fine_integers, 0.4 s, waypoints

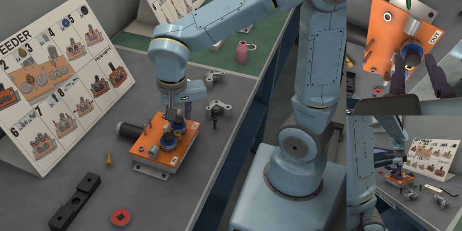R 361 156 92, 0 0 -100, -81 -59 0, 31. Camera 63 773 698, 33 -68 -66, -91 -41 -3
36126,15590,9214,-27972,14218,36,3102

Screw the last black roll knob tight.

35167,16254,9214,-31317,2218,-23,3101
